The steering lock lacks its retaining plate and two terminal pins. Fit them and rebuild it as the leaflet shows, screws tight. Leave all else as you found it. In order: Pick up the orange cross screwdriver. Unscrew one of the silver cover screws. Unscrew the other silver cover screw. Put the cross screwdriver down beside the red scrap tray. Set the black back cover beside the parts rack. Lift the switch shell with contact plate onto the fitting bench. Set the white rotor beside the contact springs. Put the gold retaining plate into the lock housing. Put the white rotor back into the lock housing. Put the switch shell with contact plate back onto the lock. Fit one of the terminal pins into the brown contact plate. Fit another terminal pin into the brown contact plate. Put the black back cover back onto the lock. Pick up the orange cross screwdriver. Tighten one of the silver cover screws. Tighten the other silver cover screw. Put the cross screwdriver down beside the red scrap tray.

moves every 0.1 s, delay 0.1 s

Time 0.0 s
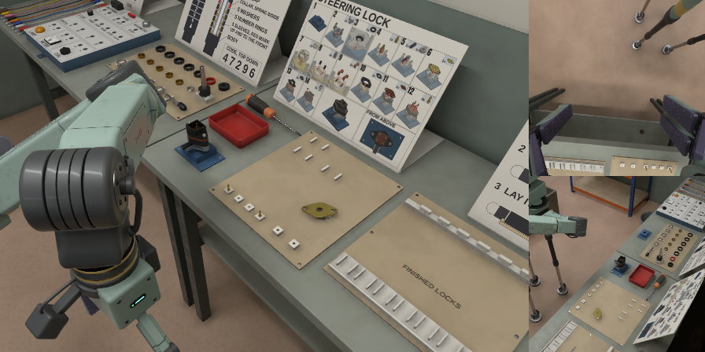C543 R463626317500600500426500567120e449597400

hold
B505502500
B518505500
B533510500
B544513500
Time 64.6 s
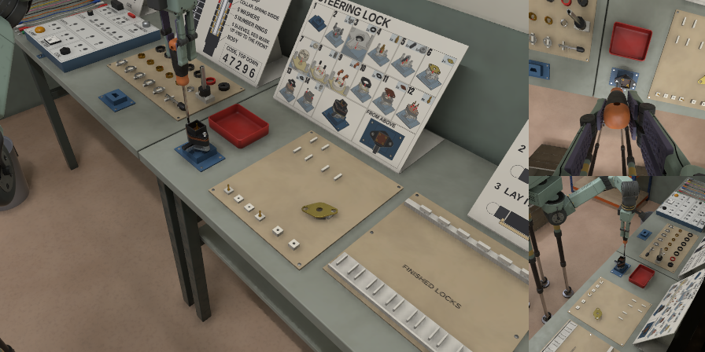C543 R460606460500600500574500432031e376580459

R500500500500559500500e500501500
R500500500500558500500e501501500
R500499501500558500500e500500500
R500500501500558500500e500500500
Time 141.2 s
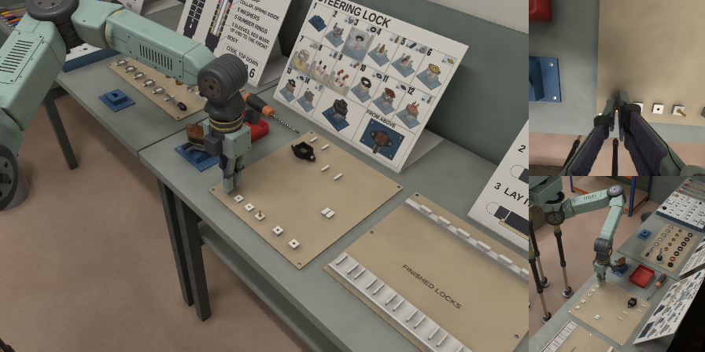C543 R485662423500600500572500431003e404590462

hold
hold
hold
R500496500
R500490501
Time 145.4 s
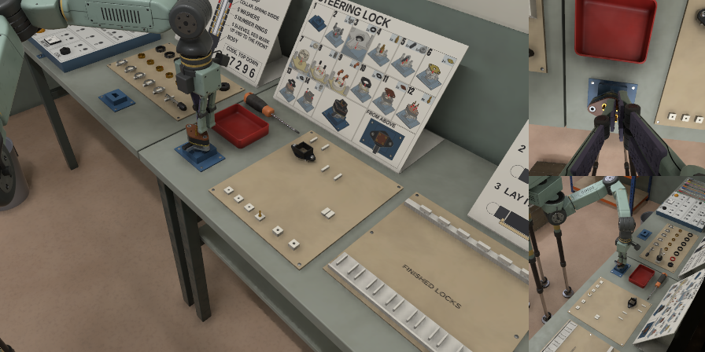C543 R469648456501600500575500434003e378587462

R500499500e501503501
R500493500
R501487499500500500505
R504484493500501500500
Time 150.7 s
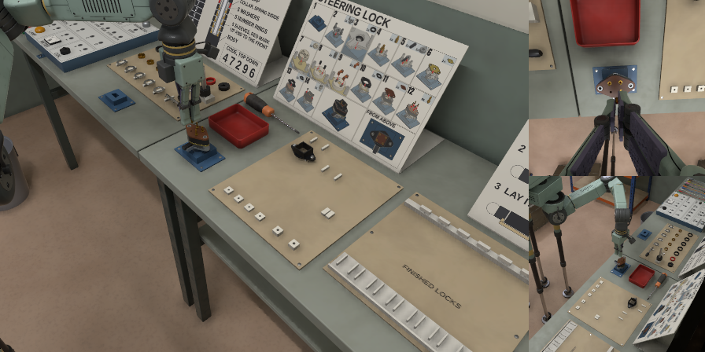C543 R462640452500600499562499422003e372587461

R499516503
R500509500
hold
hold
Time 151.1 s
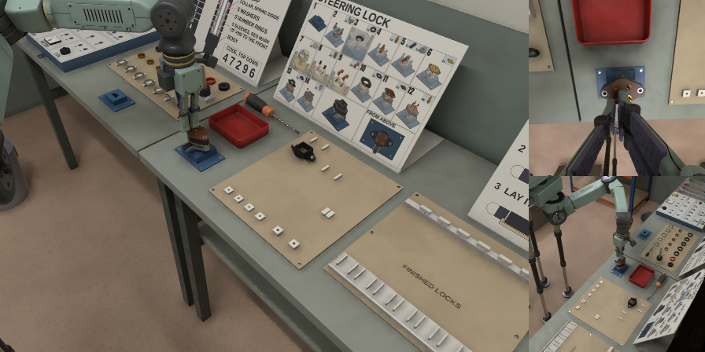C543 R460646454499600500563500422003e371590462

hold
R500501500501500499500
R500502500501500498500
R500502500
R500503500
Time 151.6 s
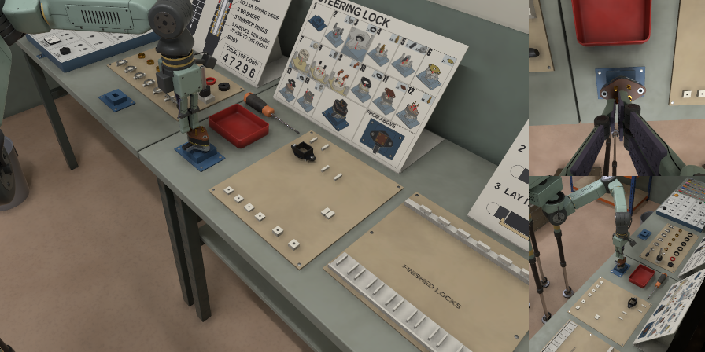C543 R460647454501600501563500422003e370590462

R500503500
R500503500
R500502500
R500503500
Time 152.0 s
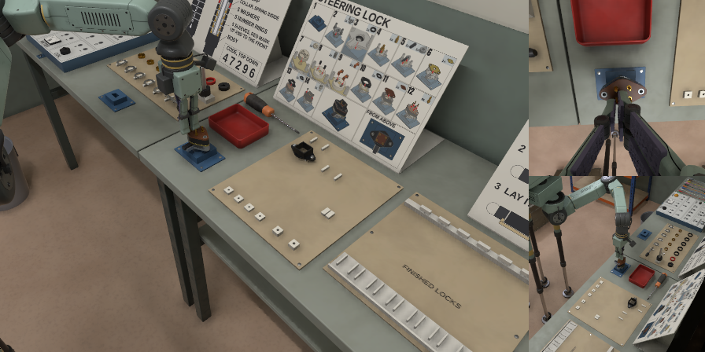C543 R460648454501600501563500422003e369591462

hold
R500502500
R500501500
R500500500
R500499500
R500498500
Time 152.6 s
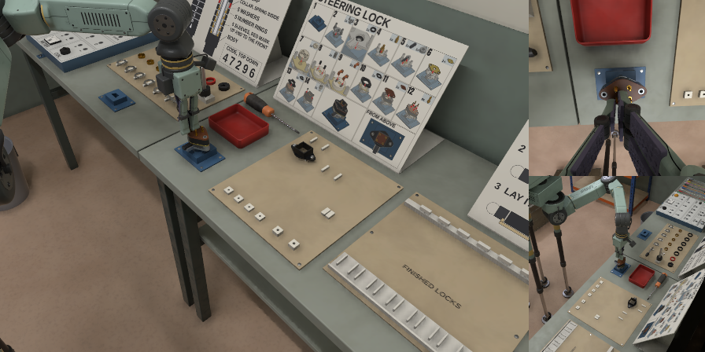C543 R460648454501600501563500422003e369591462

hold
hold
hold
R500501500
R500502500
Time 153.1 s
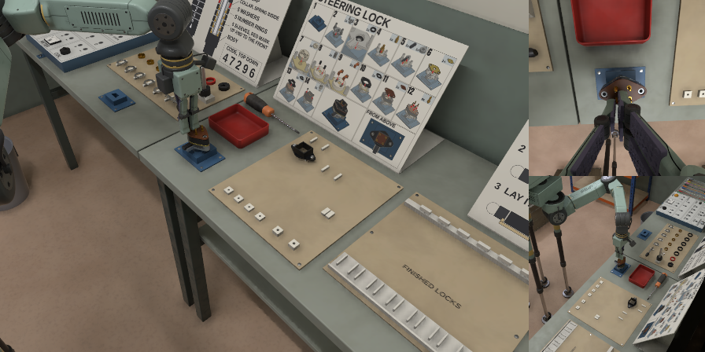C543 R460648454501600501563500422003e369591462

hold
R500501500500500500514
R500500500500500500503
hold
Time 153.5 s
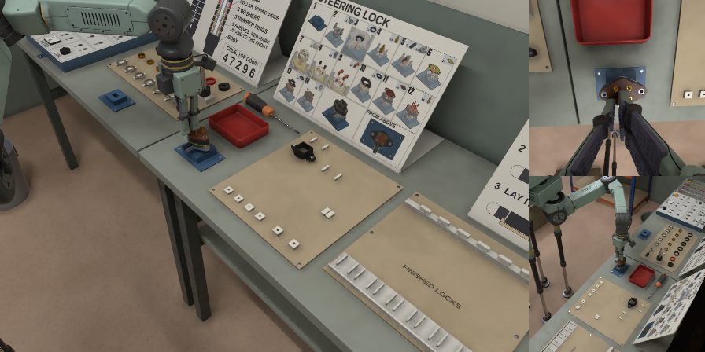C543 R460648454501600501563500422009e369591462

R500494500
R501488500500500500533
R505482500500503500500
R512481500500508500500
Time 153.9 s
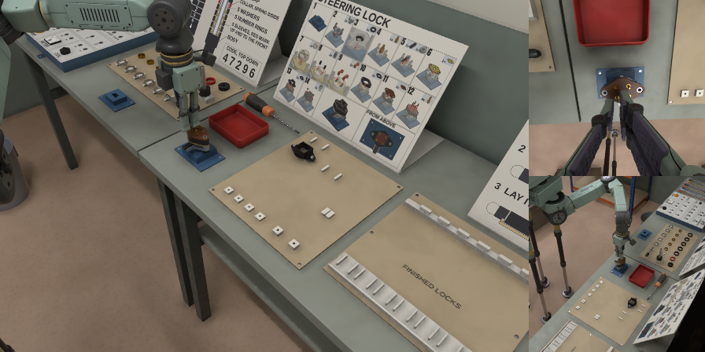C543 R460645454501600501562500422011e369590461

R527492500500518500500
R542506500500527500500
R548514500501532501500
R550515499501534500500
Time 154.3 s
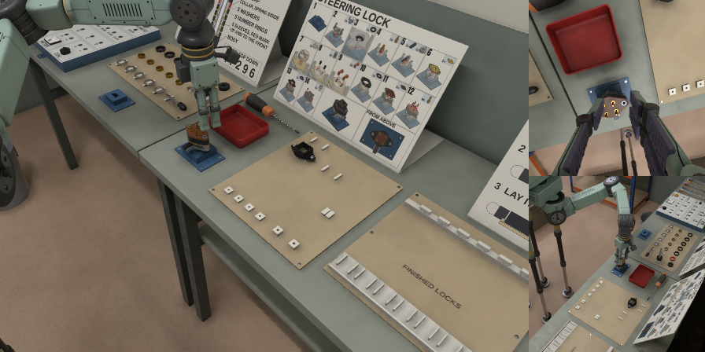C543 R474643454501600500536500407041e381590463

R549514499500532500500
R550514499500533500500
R551515499501534499500
R550515500501533499500
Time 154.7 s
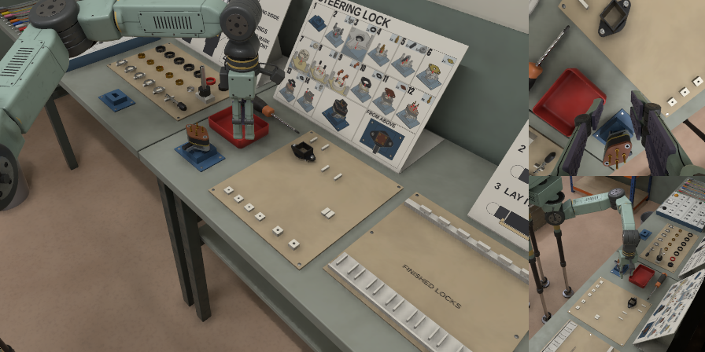C543 R495649453500600499488499401042e403596464

R550514500501533499500
R548513500501532499500
R545513500501530499500
R538511500501526500500
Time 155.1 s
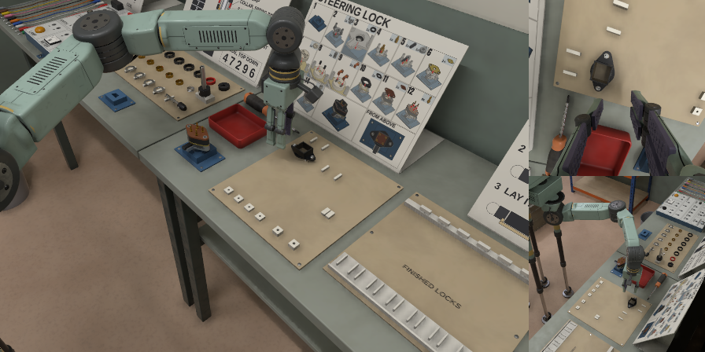C543 R516654453500600499443499418042e424601459

R527508500501518500500
R517505500500511499500
R508503501500505499500
hold
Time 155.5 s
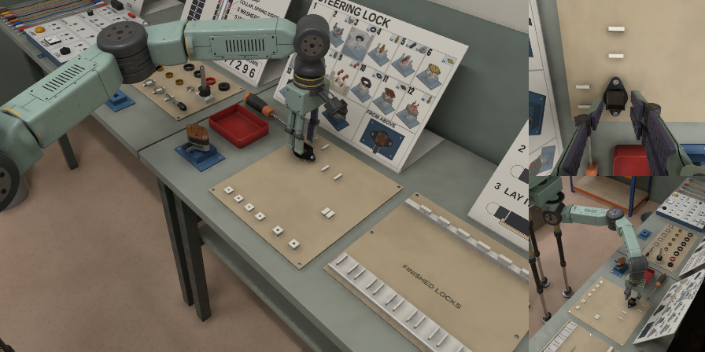C543 R526657453499600499425499433042e436604452

hold
hold
R499504500501500499500
R499509500
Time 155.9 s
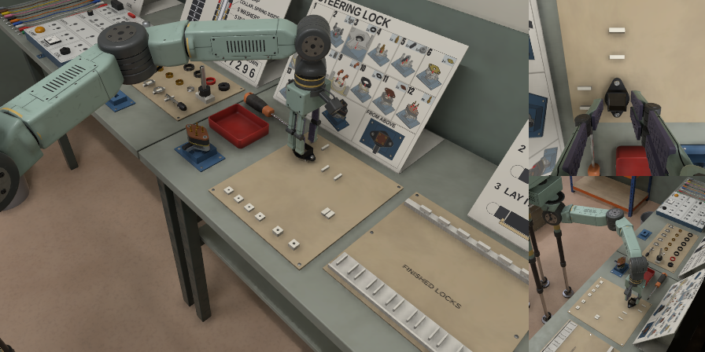C543 R526658453500600500425500434042e436604452

R500510500
R500508500
R500505499
R500503500
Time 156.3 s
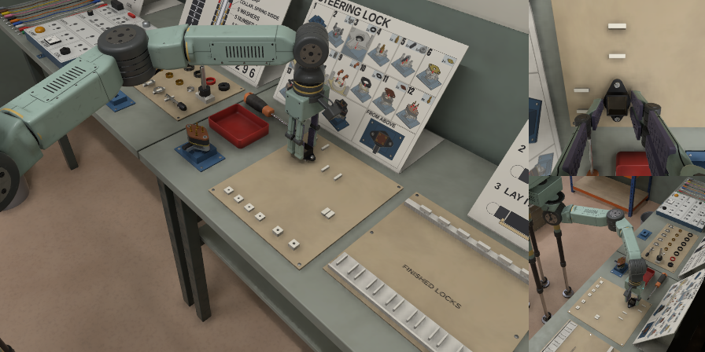C543 R526662453500600501425501434042e436606453

R500501500
hold
R500500500500500500480
hold
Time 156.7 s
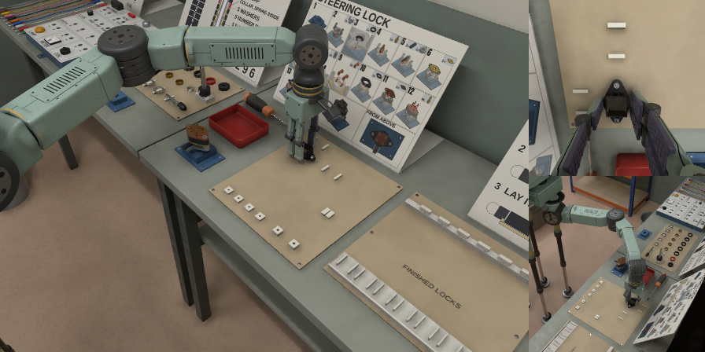C543 R526662453500600500425501434042e435606453

hold
hold
hold
hold
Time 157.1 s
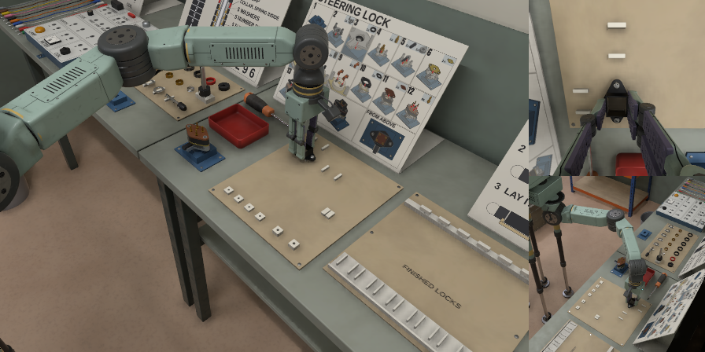C543 R526662453500600500425501434031e436606453

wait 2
R500494500
R498488500
R490482500
R479480500
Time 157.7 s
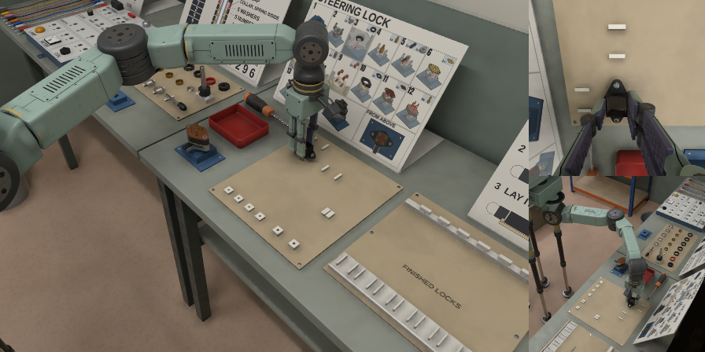C543 R526659453501600501425501434031e435605453

R466481501500499500500
R456484502
R452485502499499501500
R450485501499499501500
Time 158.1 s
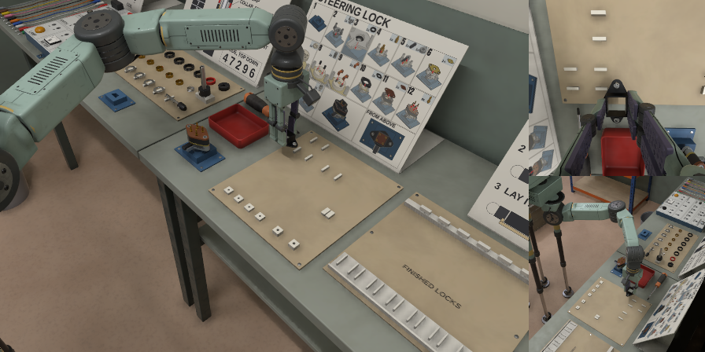C543 R512652453501600501425502433031e422600459

R450486501499499501500
R449486501499499501500e453498509
R449485501499499501500e453498506
R451486501499499501500
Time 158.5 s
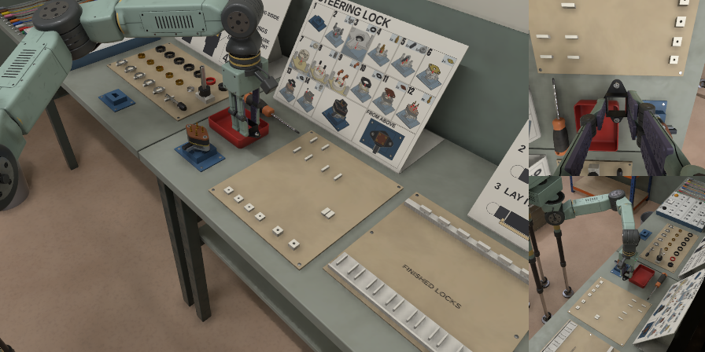C543 R491645454501600501426502432031e401598464

R451486502500498501500
R453488501
R464499501
R478512501
